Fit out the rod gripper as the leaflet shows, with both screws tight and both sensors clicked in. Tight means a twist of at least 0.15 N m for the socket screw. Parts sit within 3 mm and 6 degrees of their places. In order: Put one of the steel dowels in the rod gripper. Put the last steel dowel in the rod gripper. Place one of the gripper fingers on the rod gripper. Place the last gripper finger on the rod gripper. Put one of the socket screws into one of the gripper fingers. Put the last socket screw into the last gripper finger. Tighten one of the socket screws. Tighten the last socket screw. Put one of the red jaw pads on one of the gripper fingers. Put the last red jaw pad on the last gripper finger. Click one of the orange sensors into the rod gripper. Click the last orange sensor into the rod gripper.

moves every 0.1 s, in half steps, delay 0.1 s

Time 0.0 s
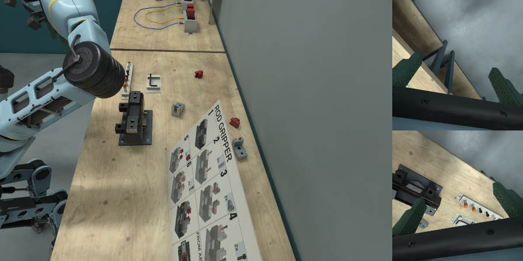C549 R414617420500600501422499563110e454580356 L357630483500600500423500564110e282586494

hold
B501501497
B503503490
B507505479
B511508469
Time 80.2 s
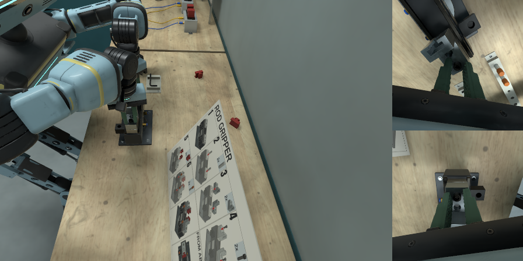C549 R460644380500600500410500457019e426579311 L455644421500600500417500556019e444601497

R500500500501384501500 L500500500499384501500
R500500500501384501500 L500500500500384500500e493476504
R500502500500384500500 L500500500500384500500
R500500500500384500500 L500500500500384500500
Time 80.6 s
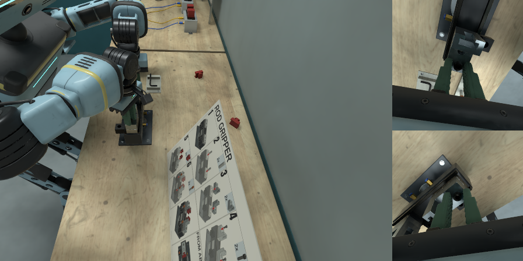C549 R460644380500600500475500403019e428585309 L455645422500600500404500474019e443597497

R500500500500384500500e507520496 L500500500500386500500
R501500501501384501500 L500500500499386499500
R500500500501386501500 L499500499500384500500e490472501
R500502500501384501500 L500500500499384501500
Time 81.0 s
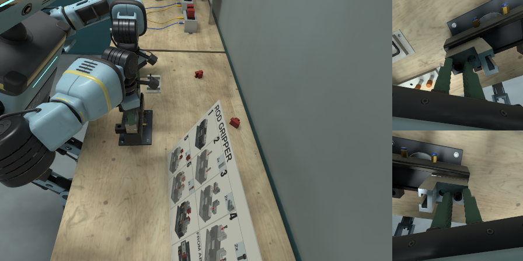C549 R460644380500600500557500418019e430590308 L455645422500600500457500410019e442593498

R500500500500384500500e506518497 L501498499500384500500
R500500500500386500500 L500500500500384500500
R500500500500384500500e506516500 L500500500500384500500
R500502500501384501500 L500500500500386500500
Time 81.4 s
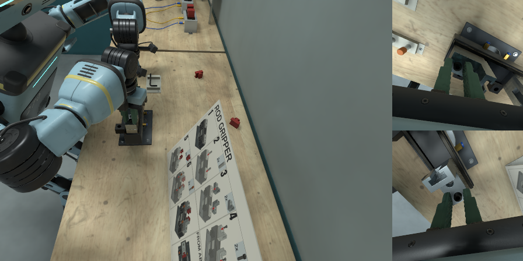C549 R460644380500600500599500490019e431594308 L455645421500600500541500409019e440587497

R500500500501384501500 L500498500500384500500e486468494
R500500500501384501500e503514497 L499500499499384501500
R500500500500388500500 L499500499499388499500
R500500500500424500500 L500500500500424500500
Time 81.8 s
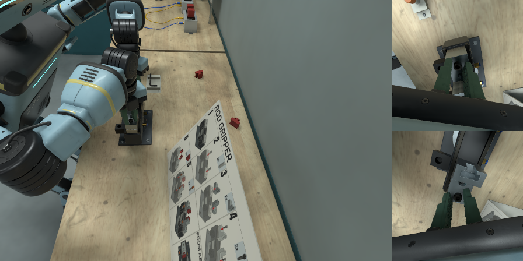C549 R460644380500600500572500569019e432598308 L455645421500600500596500472019e437581496

R500500500500468500500 L501500501500468500500
L500500500
hold
R500500500500500500488 L500498500500502500488
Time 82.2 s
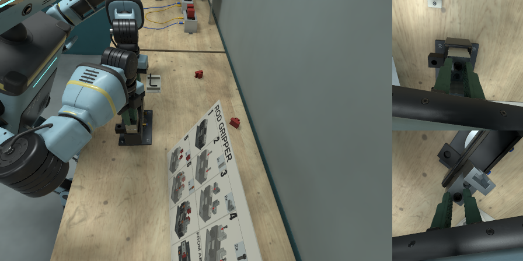C549 R460644380500600500553500585019e433600308 L455645421500600500600500496019e436579495

L500500500
hold
hold
R500500500500504500500 L500500500500502500495
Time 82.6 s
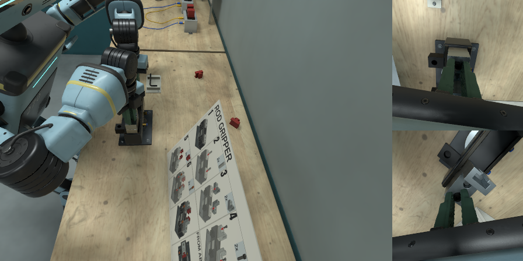C549 R460644380500600500553500585012e433600308 L455645421500600500600500495012e436579495

R500500500500540500500 L500500500500538500500
R500500500500586500500e496484501 L500500500500584500500
R500500500500610500500 L500500500500610500500
R500500500499614499500 L500500500500616500500e511524503
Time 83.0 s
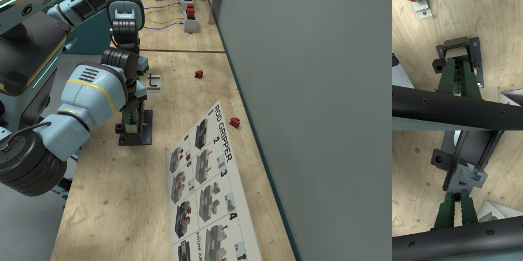C549 R460644380500600500583500556012e432598308 L455645421500600500590500456012e437581496

R500500500499616499500 L500500500500616500500
R500500500500616500500 L500500500501614499500
R500500500500616500500e493478501 L500500500501614499500
R499500499500614500500 L500500500500616500500
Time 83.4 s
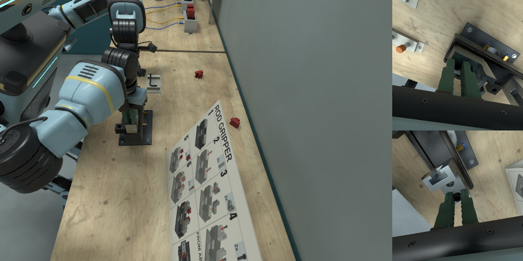C549 R460644380500600500596500473012e431595308 L455645421500600500525500403012e439587497

R499500499499616499500 L500500500500616500500
R499500499499616499500e493478504 L500500500500616500500e507522502
R497500500500616500500 L500500500501616499500
R499500501499616501500 L500502500501616499500
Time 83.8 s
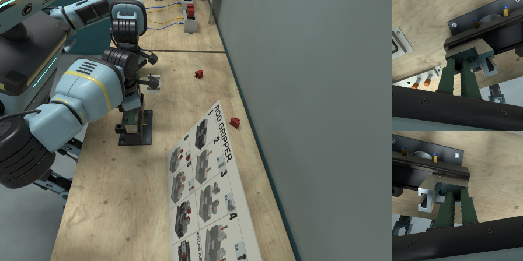C549 R460644380500600500542500409012e430590308 L455645421500600500442500419012e441592498

R499500501499616501500e491474505 L500502500501616499500
R499500501499614499500 L500502500500616500500
R499500501499614499500 L500502500500614500500e504516502
R499500501500616500500 L500502500500614500500
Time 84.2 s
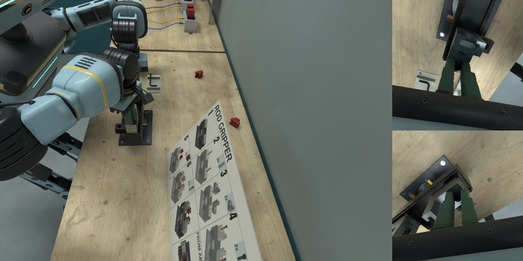C549 R460644380501600500458500409012e428585309 L455645421500600500400500491012e443597497

R499500501500616500500e490472509 L500502500500616500500
R499500501500616500500 L500502500501616499500
R499500501500616500500 L500502500501616499500
R499500501500612500500 L500502500501612499500
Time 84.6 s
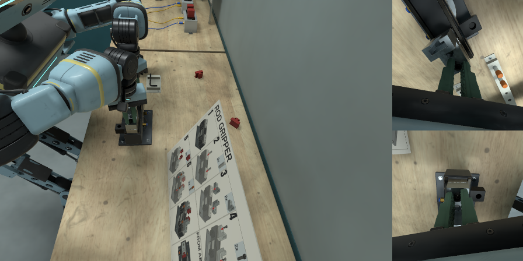C549 R460644380500600500404500473012e426579311 L455645421500600500429500570012e444601497

R499500501500576500500e491478511 L499502501501578501500
R499500501500532500500 L499502501501532501500
L499502501500506500500
hold
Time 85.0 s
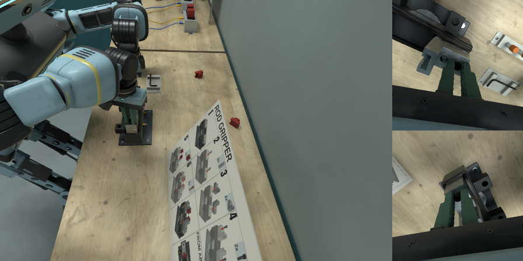C549 R460644380500600500402500519012e424575312 L455645421500600500467500594012e445604497

R499500501500498500510 L499502501500500500510
R499500501500498500507 L499502501500500500507
hold
hold
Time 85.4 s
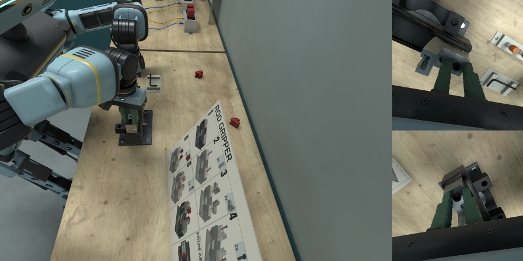C549 R460644380500600500402500518019e424575312 L455645422500600500467500594019e445604497

R501500499500496500500 L501500499500496500500
R501500499500460500500 L501500499500460500500e497486500
R500500500500416500500 L500498500500416500500
R500500500500392500500 L500498500500390500500
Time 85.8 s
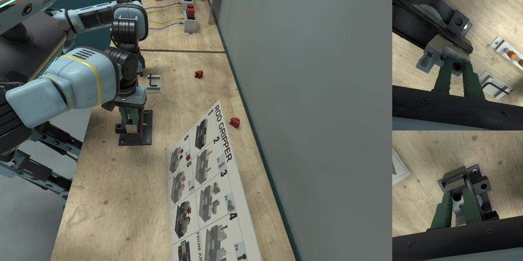C549 R460644380500600500400500497019e424576312 L455645421500600500448500586019e445603497

R500500500500384500500 L500500500499384501500
R500502500501384501500e510524493 L500500500499384501500e494480503
R500502500501384501500 L500500500500384500500
R500500500500384500500 L500500500500384500500
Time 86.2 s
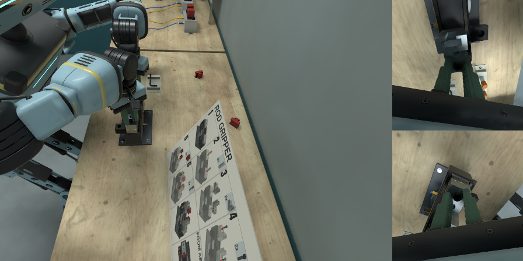C549 R460644380500600500436500423019e427582310 L455645421500600500401500517019e444600497

R500500500500384500500 L500500500500384500500e493478504
R500500500500384500500 L500500500500384500500
R500500500500384500500e507520496 L500498500500386500500
R500500500500384500500 L500500500499384499500
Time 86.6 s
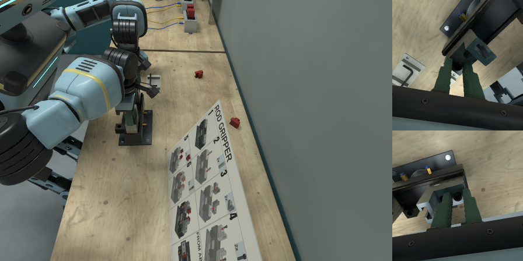C549 R460644380500600500518500402019e429588308 L455645421500600500423500436019e442595497

R500500500500386500500 L500500500499384499500
R500502500501384501500e506518497 L500500500499384501500e490474498
R500500500501384501500 L500500500499386501500
R500500500500384500500 L499500499500384500500
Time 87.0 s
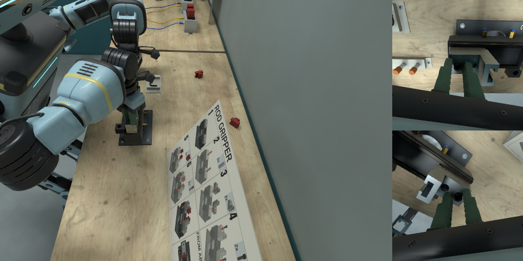C549 R460644380500600500586500450019e431592308 L455645422500600500499500400019e441590497

R500500500500384500500 L500500500500384500500
R500500500501384501500e506516500 L500498500500384500500e488470495
R501500499501384501500 L500498500500384500500
R500500500500384500500 L499500499499384501500
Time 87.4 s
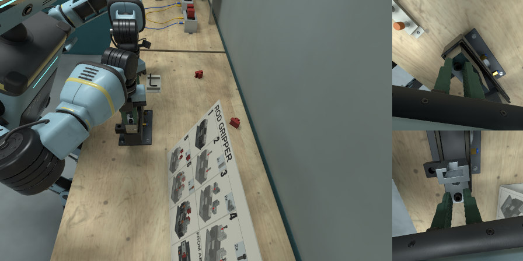C549 R460644380500600500594500533019e432597308 L455645422500600500576500435019e438585497

R500502500500388500500e506514503 L500500500499388501500
R500502500500424500500 L500500500500424500500
R500500500500470500500 L500500500500470500500
R500500500500494500500 L500500500500494500500
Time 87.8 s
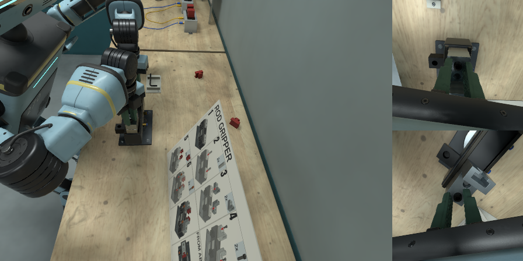C549 R460644380500600500554500584019e433600308 L455645421500600500600500495019e436580496

hold
R500500500499500501488 L500500500500500500488
hold
hold
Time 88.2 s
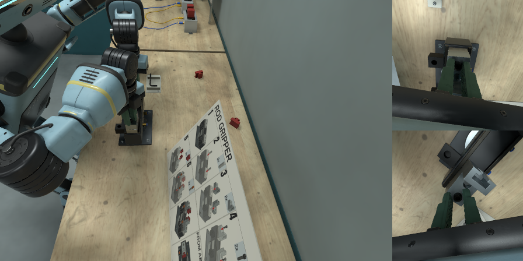C549 R460644380500600500553500585012e433600308 L455645421500600500600500496012e436579496

hold
R500500500500504500500 L500500500500504500500
R500500500500540500495 L500500500500540500500
R500500500500584500500 L500500500500584500500e510518505
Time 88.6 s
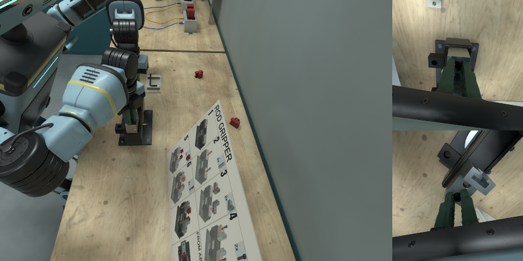C549 R460644380500600500557500582012e433600308 L455645421500600500600500491011e436579496

R500500500499608499500 L500502500500610500500
R500500500499616499500 L500502500500616500500
R500500500499616499500e492480497 L500502500501616499500
R500500500499616499500 L500502500501616499500e508522503
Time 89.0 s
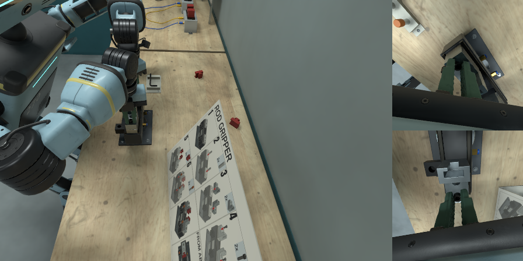C549 R460644380500600500599500516012e432597308 L455645421500600500563500422011e438585497

R500500500499616499500 L500502500500616500500
R499500499499616499500 L500502500500616500500
R499500499499616499500e493480501 L500502500500616500500
R499500499499616499500 L500502500501616499500
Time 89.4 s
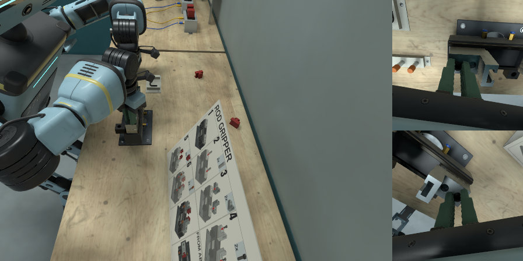C549 R460644380500600500576500436012e431593308 L455645421500600500482500402011e441590497

R499500501500616500500e491476502 L500502500501614499500
R499500501500616500500 L500502500500614500500
R499500501499616499500 L500502500500616500500e506518500
R499500501499616499500 L500502500500616500500
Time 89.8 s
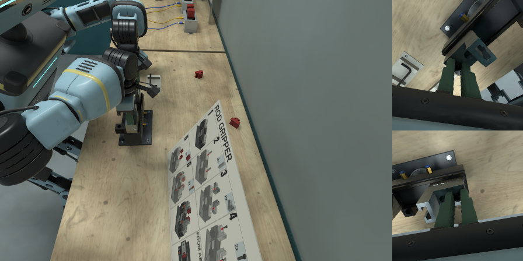C549 R460644380500600500500500400012e429588308 L455645421500600500414500450011e442596498

R499500501500616500500e491474508 L500502500500616500500
R499502501499616501500 L500502500501616499500
R499500501499616501500 L500502500501616499500
R499500501500614500500e490472509 L500502500500616500500e501514499
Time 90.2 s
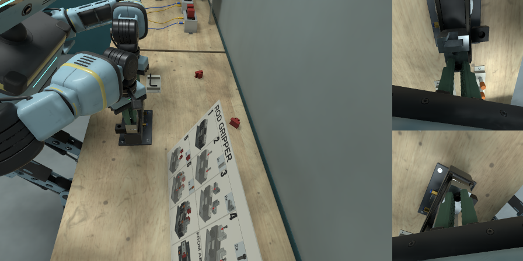C549 R460644380500600500424500435012e427583310 L455645421500600500406500533011e444600497

R499500501500616500500 L500502500500616500500
R499500501500614500500 L499502501500614500500
R500500500499578501500 L499502501503578500500
R499500499499532501500 L499502501503532500500
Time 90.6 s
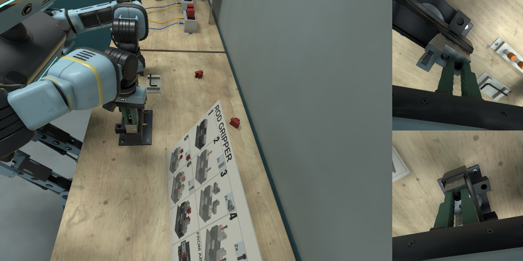C549 R460644380500600500401500511012e425577311 L456645421500600499460501592012e444603497

hold
hold
R499500499500500500510 L499502501500500500510
R499500499500500500507 L499502501500500500507
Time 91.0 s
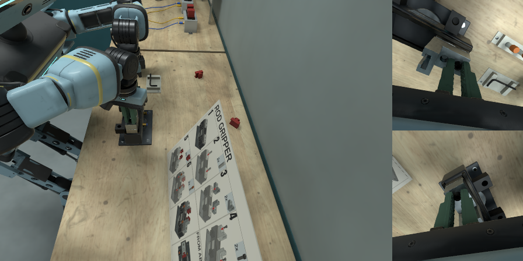C549 R460644380500600500402500518013e425576312 L456645421500600500466500594012e445604497

hold
hold
R500500500500482500500 L500500500500482500500
R500502500500438500500 L500500500500438500500
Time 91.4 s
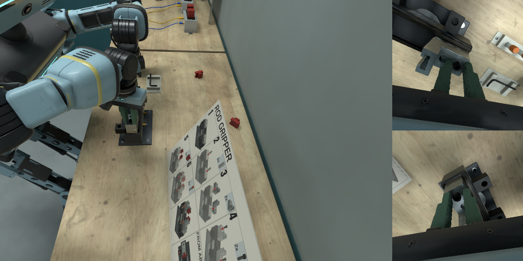C549 R460644380500600500401500516019e424576312 L455645422500600500465500594019e445604497

R500502500500400500500e509522492 L499500499500400500500e496482501
R500502500500384500500 L499500499499386501500
R500502500500382500500 L500500500499384501500
R500502500501384501500e510524493 L501500501500382500500e494478503
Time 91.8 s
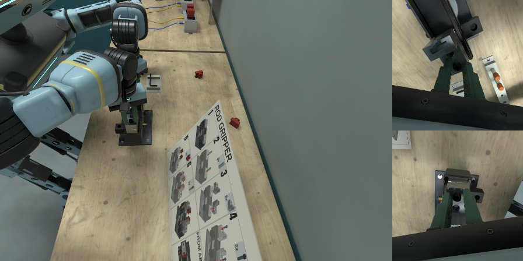C549 R460644380500600500416500446019e426581310 L455645421500600500412500547019e444601497

R500502500500402503500 L500500500500400500500
R499502501500444500500 L499500499499446499500
L500500500500484500500
hold
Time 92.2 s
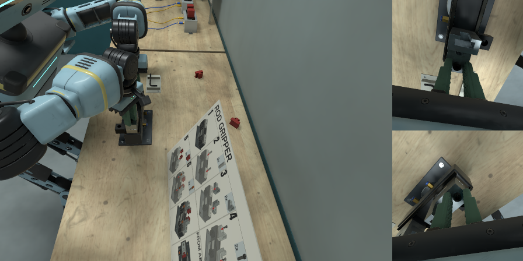C549 R460644380500600500458500409019e428585309 L455645421500600500400500492019e443598497

hold
R499502501499500501488 L500500500500500500488
hold
hold
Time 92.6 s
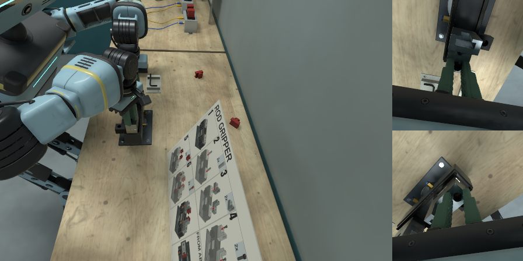C549 R460644380500600500458500409013e428585309 L455645421500600500400500492012e443598497

hold
R499502501500520500500 L500500500500518500495
R499502501500564500500 L500500500500562500500
R500502500500600500500 L500500500500600500500
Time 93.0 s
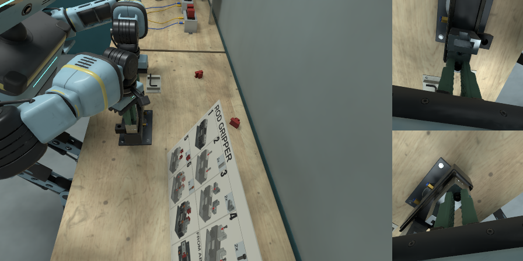C549 R460644380500600500449500414012e428584309 L455645421500600500400500502012e443598497

R500502500500616500500e488472508 L500500500500616500500e503516500
R501502499500618500500 L500500500500616500500
R500500497500616500500 L500500500500616500500
R499500499499598501500 L499502501500598500500
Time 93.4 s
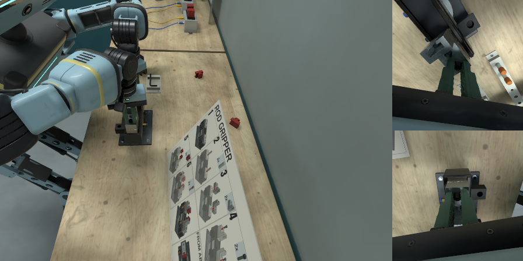C549 R460644380500600501402500481012e426579311 L456645421500600500435500576012e444602497

R499500499499556501500 L499502501501554499500
hold
L499502501501504501500
hold
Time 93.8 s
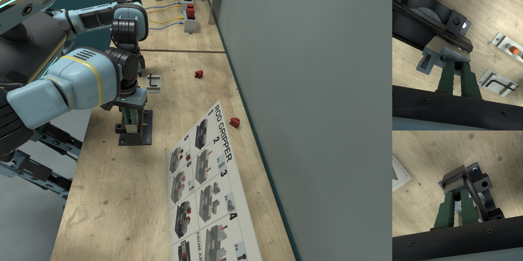C549 R460644380500600500401500515012e425577312 L456645421501600500464501593012e445604497

hold
R499500499500500500518 L499502501500500500514
hold
hold
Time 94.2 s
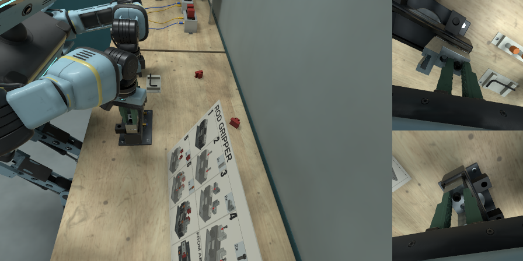C549 R460644380500600500401500516027e424577312 L455645421500600499465501594022e445604497

L500500500
R501494499 L503494503501496501500
R499476493 L508476509500490500500
R494466470 L523468525500476500500e491480517
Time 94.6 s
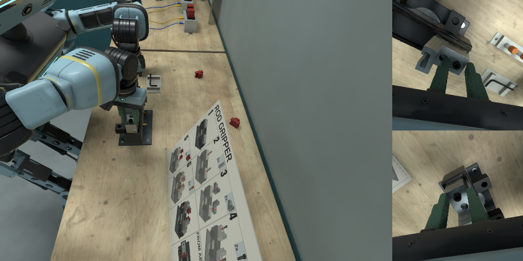C549 R460643379500600500401500516030e424577311 L456644422500600500463500593026e445604497

R488476430500498500500 L551484556500456500500e484486539
R483494397500496500500e455532411 L577506582500442500500
R482508382500496500500e450552400 L586518592500436500500
R482518382499496501500e448562407 L587524594500436500500
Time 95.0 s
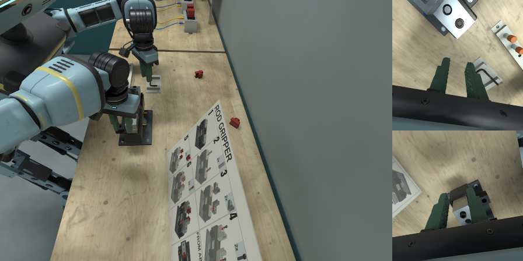C549 R457639363500600501401500514030e417578300 L468642435500600500434500575026e442602504

R482524390499496501500e445556421 L586528595500438500500
R485530409e449548438 L586530595500438500500
R491530436500498500500 L586528595501438499500
R493528463 L587528594501438499500
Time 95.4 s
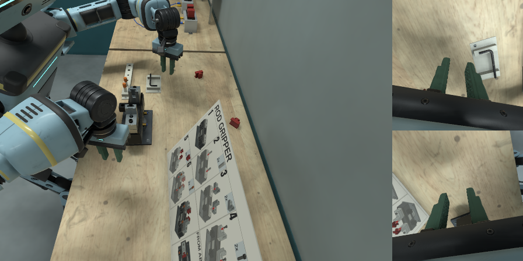C549 R454644341500600500401500512030e406590282 L487648456499600500407500537026e438606513

R497516484 L587528594500440500500
L586528592500440500500
L579528588501442499500
L575532580501444499500
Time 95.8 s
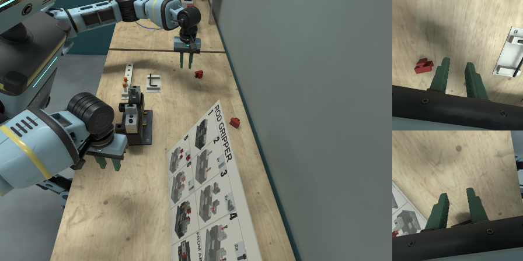C549 R454647338500600500401500511030e403594279 L505654476499600499400499492026e438609514

L571536573501446499500
L559538560501454499500
L535540536501470499500
L518534516500484497500
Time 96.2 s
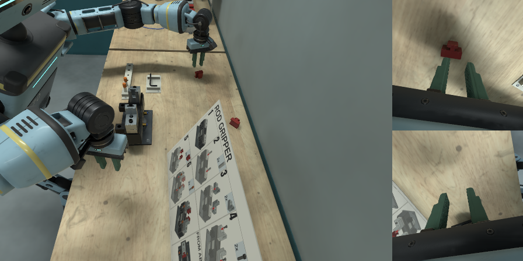C549 R454647338500600500401500511030e403594279 L518662491499600500410499456026e443612506

L508518503500494497500
hold
L500500497
hold
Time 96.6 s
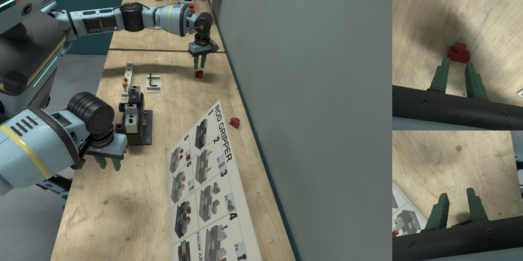C549 R454647338500600500401500511030e403594279 L520665492500600500412500452026e444614504

hold
L500500500500500500532
hold
hold
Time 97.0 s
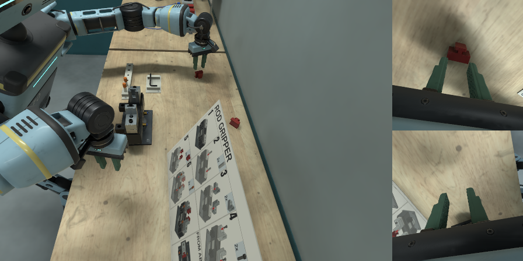C549 R454647338500600500401500511030e403594279 L520665492500600500412500452040e443614504

hold
hold
hold
L500508497
L503528492500502500500
